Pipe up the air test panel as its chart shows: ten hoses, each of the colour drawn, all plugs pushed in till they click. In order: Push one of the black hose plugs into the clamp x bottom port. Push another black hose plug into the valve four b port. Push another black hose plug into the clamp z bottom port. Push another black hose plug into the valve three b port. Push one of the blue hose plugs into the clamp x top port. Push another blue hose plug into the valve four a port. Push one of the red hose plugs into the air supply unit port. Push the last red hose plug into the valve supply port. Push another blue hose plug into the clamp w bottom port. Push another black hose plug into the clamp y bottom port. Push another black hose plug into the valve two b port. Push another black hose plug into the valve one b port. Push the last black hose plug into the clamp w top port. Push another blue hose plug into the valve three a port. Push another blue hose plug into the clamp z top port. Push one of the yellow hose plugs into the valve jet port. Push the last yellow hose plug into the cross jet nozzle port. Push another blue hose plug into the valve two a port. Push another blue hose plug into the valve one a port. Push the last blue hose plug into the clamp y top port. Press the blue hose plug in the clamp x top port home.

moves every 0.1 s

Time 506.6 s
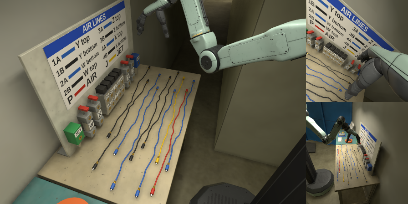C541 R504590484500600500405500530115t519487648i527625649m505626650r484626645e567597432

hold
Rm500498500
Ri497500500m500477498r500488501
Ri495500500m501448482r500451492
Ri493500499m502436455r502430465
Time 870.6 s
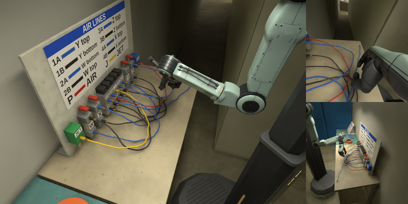C541 R523654462470592524575507566010t522535629i523577630m508552590r486549580e599620398

R526516518501518501500
R520514516502518500500
R517512516502518499500
R516512515502519499500
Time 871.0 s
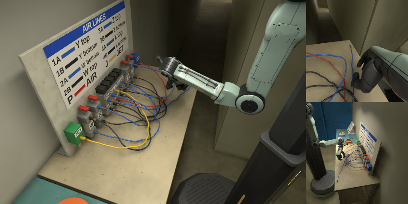C541 R533661471477592533590507543010t522535629i523577630m508552590r486549580e597620398

R515512516502519499500
R515512517501518499500
R515512518501518499500
R515512518501518499500
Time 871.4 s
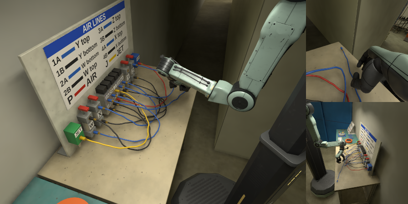C541 R540667479488591540598506516010t522535629i523577630m508552590r486549580e591620402

R515511517501518499500
R515511515501518498500
R514511516501517498500
R513511518501517499500
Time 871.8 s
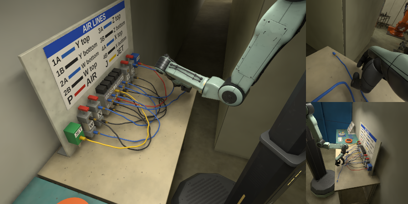C541 R547671486500590543600504492010t522535629i523577630m508552590r486549580e584618409

R515511518501518499500
R515510517501518499500
R513508514501515499500
R510506510500511499500
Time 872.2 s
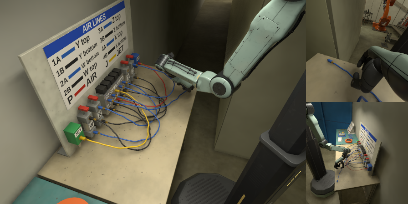C541 R554676494513590542593503464010t522535629i523577630m508552590r486549580e578616418

R506503505
R501500502500501500500
hold
hold
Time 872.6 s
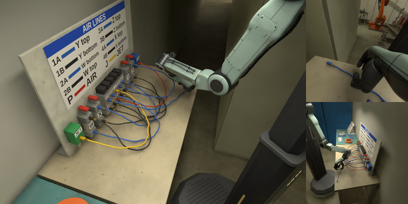C541 R556677496516590542591503459010t522535629i523577630m508552590r486549580e577615420

hold
hold
hold
R506502509500501500500
R512504519500502500500
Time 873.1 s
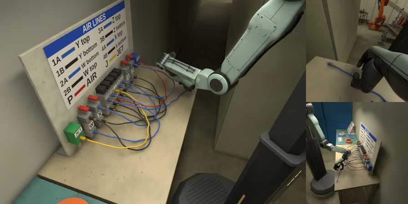C541 R558678499516590541591503458010t522535629i523577630m508552590r486549580e577615421

R517504529500503500500
R520505536500504500500
R522506538500504500500
R522507538501504500500
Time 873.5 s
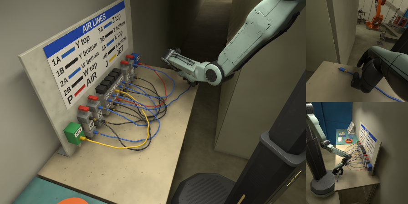C541 R567681514519590540588503453010t522535629i523577630m508552590r486549580e575611431

R519509534501503500500
R516512528500502500500
R509514518500502500500
R503514507
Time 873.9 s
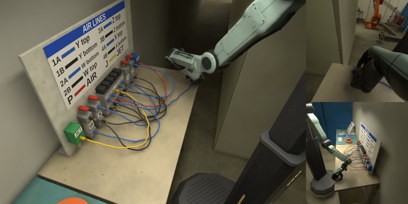C541 R572686525520590539586502450010t522535629i523577630m508552590r486549580e572605444

R501512501
R500509498
R500505498
hold
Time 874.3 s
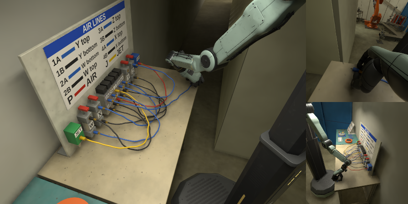C541 R572690524520590540586503450010t522535629i523577630m508552590r486549580e571604446

hold
hold
R500502500t500503500i500497500
R500503500t500505500i500495500
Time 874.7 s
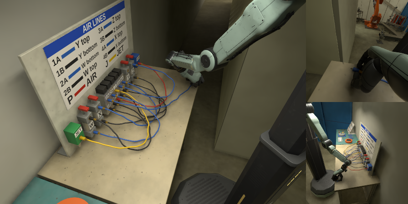C541 R573690524520590539586503450008t522537629i524576630m508552590r486549580e571603446

R500503500
Ri500496500
Ri500496501
Ri500496501
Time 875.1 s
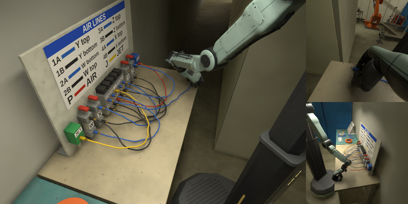C541 R573690524520590539586502450002t522540628i524571630m508552590r486549580e571603446

Rt500497501i500501501
Rt501506497i501494497m500500498r500500498
Rt502515492i503487492m500500496r500500496
Rt503521489i504482489
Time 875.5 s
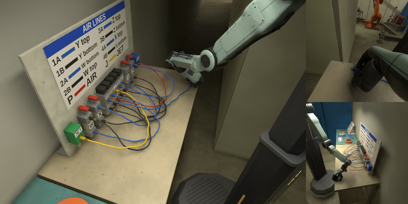C541 R573690524520590539586503450000t523542627i525568629m508552587r487549577e571603446

Rt502519490m500500496r500500496
Rt502520490i503481490m500500496r500500497
R500500500m500500496r500500497
R500499500i504481489m500500496r500501497
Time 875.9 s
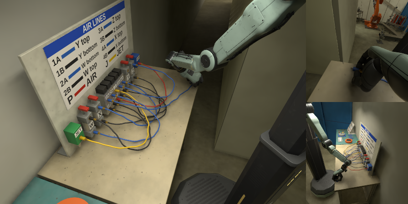C541 R573690524520590539586503450000t523543628i525568630m508552582r487549573e571603446

R500498500m500500496r500501497
Rt502517491i503484490m500500496r500501497
Rt502513494i502488493m500500497r500501497
Rt502508496i502492496m500500497r500501497
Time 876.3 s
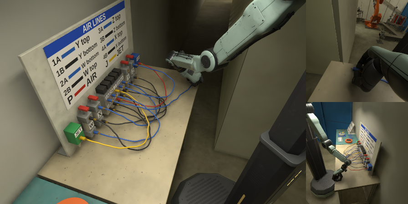C541 R573690524520590540586503450000t522542628i525568630m508552577r486550569e571604446

Rm500501498
Rr500502498
hold
R500498500
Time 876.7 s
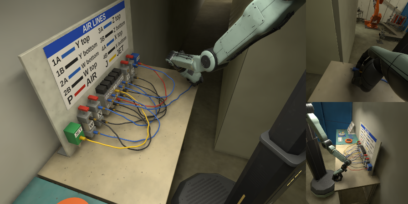C541 R573690524520590540586503450000t523542628i526568630m508553576r486552567e571604446

R499488500500499500500
R496476499500497500500
R490470497500493500500t501510495i501491495m500501500r500499501
R484468495500489500500t501512494i501489493
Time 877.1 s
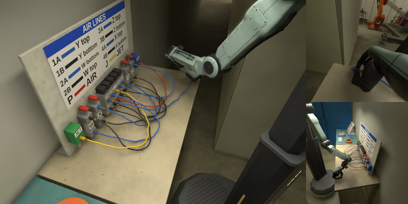C541 R570681524518590540589503455000t523542628i525568630m508553575r486552567e573607440

R478470493499486500500t502514493i502487492
R475474491499484500500t502517492i503485491
R474478491499482500500t503519490i504483489
R474481491499482499500t503521488i503481487
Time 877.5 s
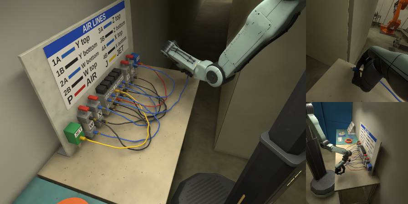C541 R559669520507591542597503477000t522543628i525568630m508554576r486551567e575612430

R473481491499482499500
R471481491499482500500i504481488
R472480491499482500500
R473480491499482500500t503518490i503483489
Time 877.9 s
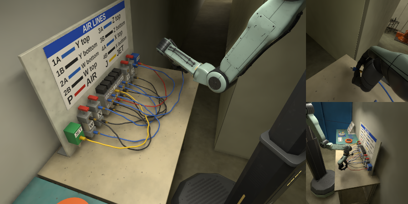C541 R545659515495591540600502508000t522543628i525568630m508554576r486551567e576614423

R473482490499482500500t503519490i503482489
R473484489499482499500t503520489i503481488
R473487489499482499500i502481487
R471489489499482500500
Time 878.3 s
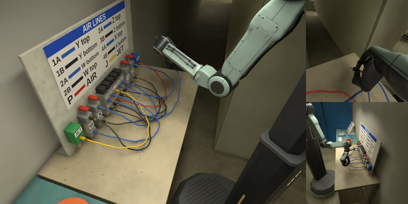C541 R532652510486592536594501535000t522543628i525568630m508554576r486551567e576615418

R471491491499483500500t504518490i503483489
R473494492499483499500t503513493i502486492m500500499r500501499
R473496492499482499500t503510495i502490494
R473498492499482500500t502509496i502491495
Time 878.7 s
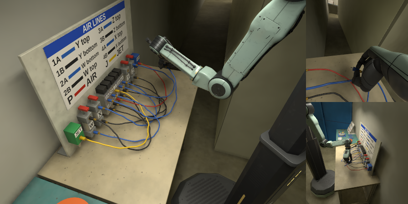C541 R520650505478593530581500559000t523543628i525568630m508554575r486552567e576616415

R473499492499482500500t501508496i501492495
R473499491499482499500t502510495i501490494m500500501r500500501
R473499490499482499500t502513494i502488493
R472500491499482500500t502512494
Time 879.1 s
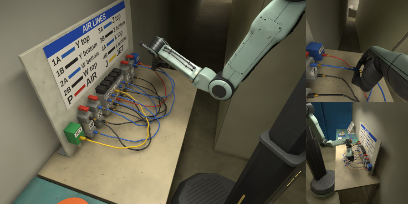C541 R507650501473594521561500579000t523543628i525568630m508554575r486552567e576616414

R471501493500483500500t502513494
R470501494500483499500t502515492i503486491
R466505495500483499500t503517491i504484490
R461510497500484500500t503519489i504482488
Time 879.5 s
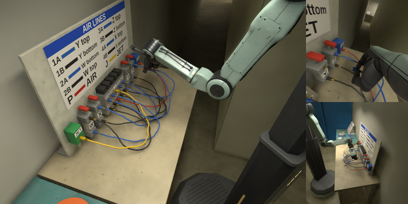C541 R492652497470594514539499592000t523543628i525568630m508554576r486552567e573615414

R465513501499488500500t503520489i504481488
R473515504500494500500t503522488i504479487
R484511504
R495505502500500501500
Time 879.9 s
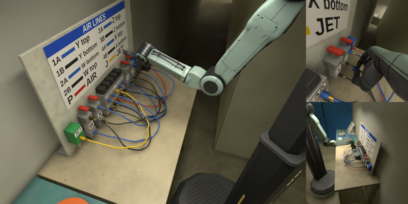C541 R482657498470595511530499595000t523543628i525568631m508554576r486552567e567613417

hold
R501499500t503517491i503482489m500500499r500500499
Rt502513494i502486492m500501498r500500498
Rt501509496i501490494
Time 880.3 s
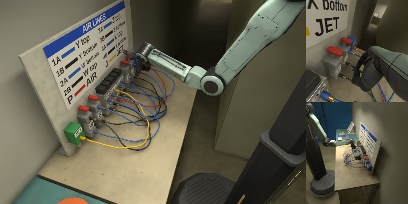C541 R482657498469594511531499595000t523543629i527568631m508555574r486552566e567613417

Rm500501500r499500500
Rm500499501r500500501
hold
hold
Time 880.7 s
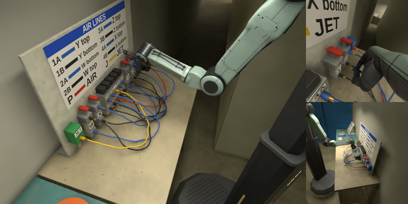C541 R482657498469594511531499595000t523543629i524568630m508554575r486552567e567613417

R499500500
R492500501499501498500
R484499503499502496500
R482499505499501496500t502511495i502489494m500500501
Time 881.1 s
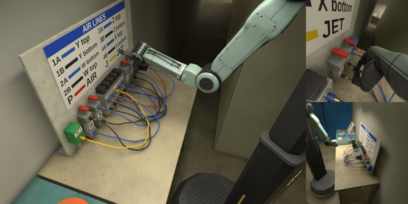C541 R478657499472596510532499595000t523543629i524568630m508554575r486552567e563611419

R483499505499501497500
R487499503t502510495i502490494
R491498502t502511495i502489494
R492499502t502510495
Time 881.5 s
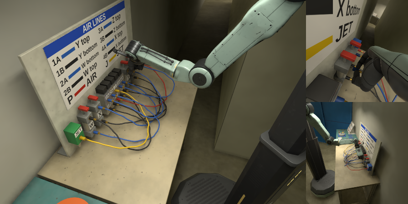C541 R472656501474596510533499594000t523543629i524568631m508554576r486552567e556607422

R493500502i502490494
R495500502
Rt502512495i503488493
Rt502514493i503485491r500499501
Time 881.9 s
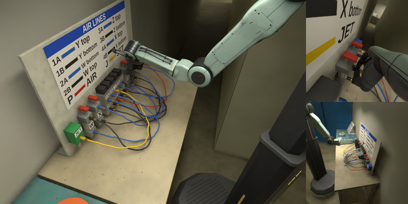C541 R472657501475596510533499594000t523543628i526568631m508554576r486552567e554606423

Rt503516492i503483490
R497499500t503518490i502481487
Rt504520489i503479486
Rt504521488i504479485
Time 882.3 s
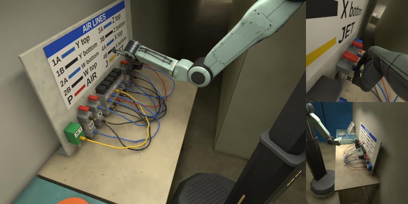C541 R471657501474596510533499594000t522543628i524568631m508554576r486551568e554606423

hold
hold
R496499501500501500500
R493499501500504499500
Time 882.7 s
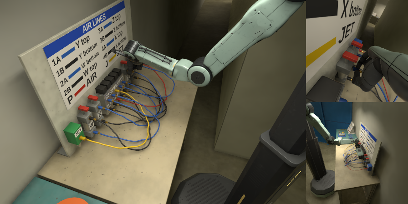C541 R471657501475596510534499594000t522543628i525568631m508554576r486551568e554606423

R490498502500505499500
R488498503499505499500
R489498503499504500500
R492499502500502500500
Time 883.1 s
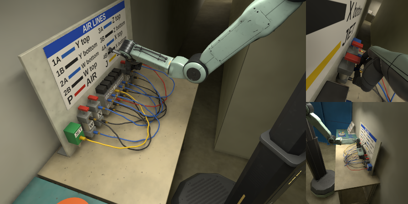C541 R470657502477597511541500591000t521543628i525568631m508554576r486551568e549603425

hold
hold
R496498501t504515492i503484490
R499498501t501505498i500495497
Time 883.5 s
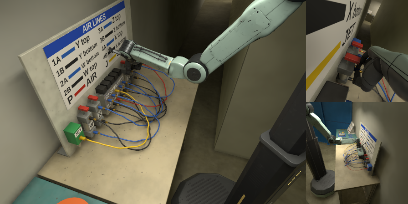C541 R470656502477597511541499591000t521543628i524568631m508554576r486551568e549603425

Rt500499500i501500500
Ri500501500
Rt500499500
R499500500t501499500i500501500
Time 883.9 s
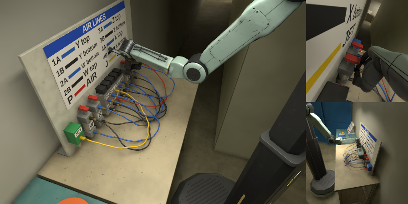C541 R469656502477597511541499591001t520542628i524570631m508554576r486551568e549603425

Rt500496500i500503500
Rt501492500i499508499m500499504r500498504
Rt501494500m500498508r500499506
Rt501498500m500498509r500499506
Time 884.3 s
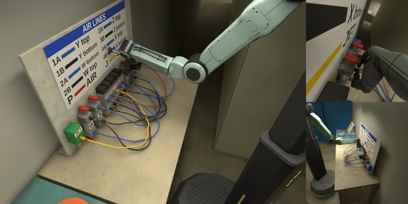C541 R469656502477597511541499591010t521535628i524577630m508553580r486550571e549603425

R502494499i500501500m500500507r500499507
R505484498i500499500m500501506r500499506
R507477498r500499504
R508476497
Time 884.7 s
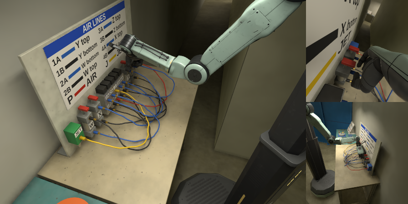C541 R471648501477597511541499591010t522536628i524577630m508553589r487549579e551604424

R507482497r500500501
R503492499r500500501
hold
hold
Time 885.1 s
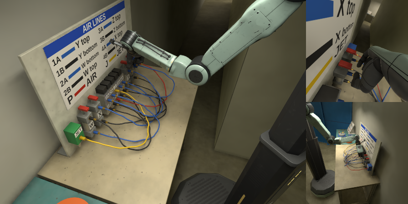C541 R473645500477597511541499591010t522536628i524577630m508553589r487549580e552605424

hold
hold
R500499500
R500495500e500495500
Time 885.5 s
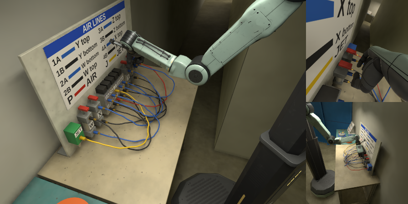C541 R473645500477597511541499591010t522536628i524577630m508553589r487549580e552605424

R500489500e500488500
R500486500e500485500
R500489500e500489500
Re500495500
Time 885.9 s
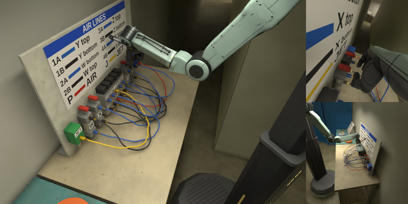C541 R473640500477597511541499591010t522536628i524577630m508553589r487549580e552600424

hold
hold
hold
hold
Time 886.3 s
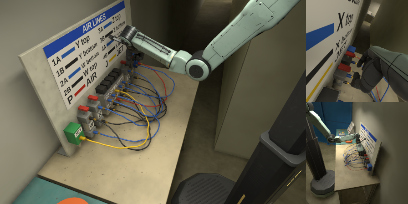C541 R473640500477597511541499591010t522536628i524577630m508553589r487549580e552599424

R504489497
R507479492
R506479477499499501500
R503485461
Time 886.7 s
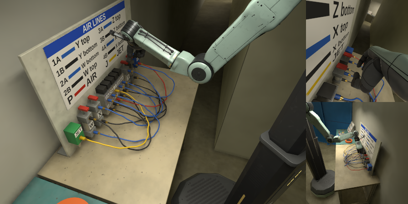C541 R475632493475596510540500591010t522536628i524577630m508553589r487549580e554601421

R498493451499498501500
R495501448498498502500
R495505449498498502500
R496506450498498502500
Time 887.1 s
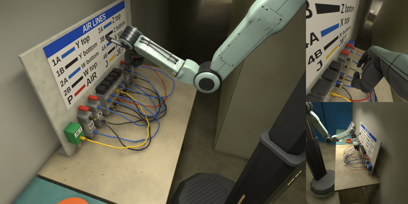C541 R473632471472596508538503593010t522536628i524577630m508553589r487549580e558605412

R497507449498498502500
R497507448498499502500
R497507446497498502500
R496507446
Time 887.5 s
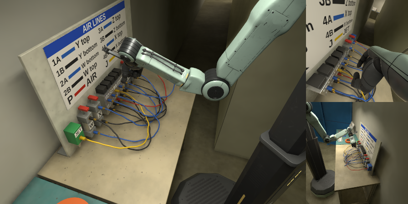C541 R472635447469595505535507593010t522536628i524577630m508553589r487549580e563608404

R494508448498498501500
R493509448497498502500
R494509447497498502500
R495508447498498502500
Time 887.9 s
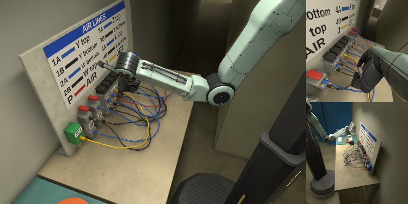C541 R469638424466594502533510594010t522536628i524577630m508553589r487549580e565609397

R495507447498498502500
R496507450497498501500
R497505459497498501500
R498504470498499501500
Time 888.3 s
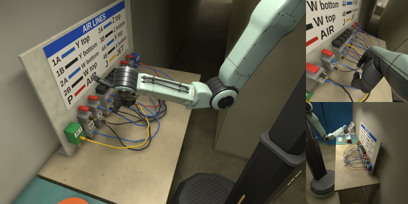C541 R468640404464593499531513594010t522536628i524577630m508553589r487549580e564608391

R499503484
hold
hold
hold
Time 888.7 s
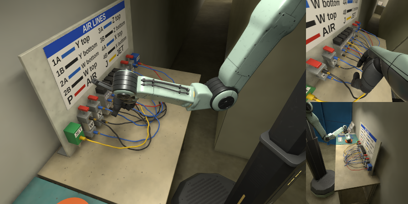C541 R468641402464593499530513594010t522536628i524577630m508553589r487549580e564608390

hold
hold
hold
R495501504500500499500t500503500i500497500
R488502510501499497500t500504500i500496500
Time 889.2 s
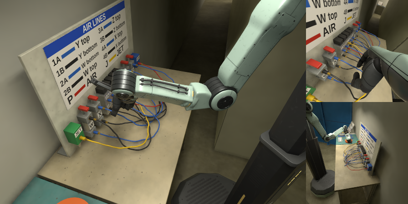C541 R466641403465594499530513594008t522537628i524575630m508553589r487549580e563608390

R482504516502499495500i500496500
R478506521502500494500i501496500
R475506524502500494500t501501500i501496500
R475506526502499493500t500501500i500496500
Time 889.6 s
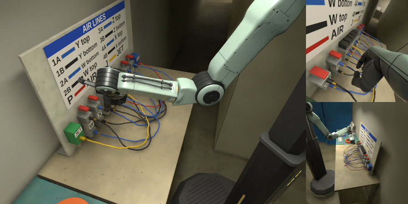C541 R456644412474597501531507595002t522540628i525570630m508553589r487549580e552603391

R479505523502499494500t500503500i500496500
R484504517502500496500t500504500i500496500
R491502509t500504500i500495500
Rt500504500i500495500
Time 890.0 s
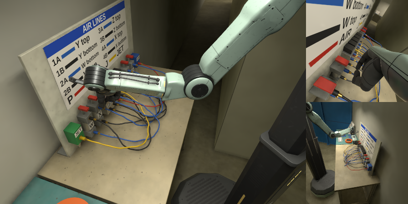C541 R451646419480598503530503595000t522544629i525565631m508553589r487549580e543598393

Rt500504500i500496500
Rt500504500i500498500
Rt500504500
Rt500501499i500497499
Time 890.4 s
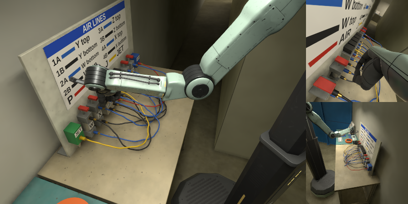C541 R451646419479598503530503595000t522548629i525563631m508553589r487549580e543598393

Rt501508495i502491495m500500498r500500497
Rt503516490i504484489m500500496r500500496
Rt504522486i505480485
Rm500500496r500500497
